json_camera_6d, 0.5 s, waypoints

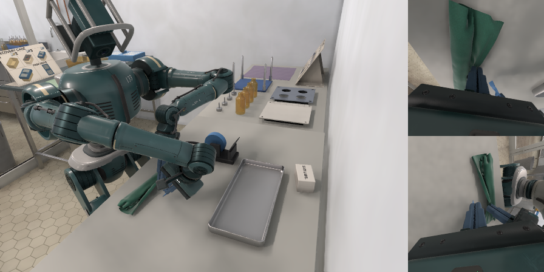R -106 155 775, -49 48 73, -67 -74 4, 2. L -140 137 871, -11 98 15, 84 17 -51, 2. Base. Camera 1440, -5 -88 -48
{"right": {"position": [-0.106, 0.155, 0.775], "rotation": [-0.560, 0.464, -0.686, -0.668, -0.743, 0.043], "gripper": 0.002}, "left": {"position": [-0.140, 0.137, 0.871], "rotation": [0.528, -0.067, 0.847, 0.842, 0.174, -0.511], "gripper": 0.002}, "base": [0.000, 0.000, 0.000]}

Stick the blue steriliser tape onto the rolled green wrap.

{"right": {"position": [-0.120, 0.160, 0.788], "rotation": [-0.560, 0.454, -0.693, -0.640, -0.768, 0.013], "gripper": 0.003}, "left": {"position": [-0.140, 0.137, 0.871], "rotation": [0.528, -0.067, 0.847, 0.842, 0.174, -0.511], "gripper": 0.003}, "base": [0.000, 0.000, 0.000]}
